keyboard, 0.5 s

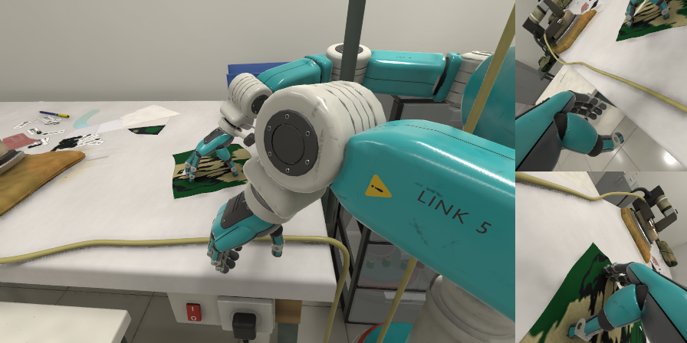R -92 270 427, 0 100 -4, -99 -1 -17, 63, tips 10 -10 80, 14 71 81, 3 72 81, -9 72 79, -18 71 66. L -9 216 197, 20 97 13, 96 -17 -24, 34, tips 10 -9 82, 14 -52 83, 3 -53 83, -8 -54 80, -19 -54 72. Camera 1058, -2 52 85, 100 3 0

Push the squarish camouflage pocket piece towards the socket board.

R> a4 s20
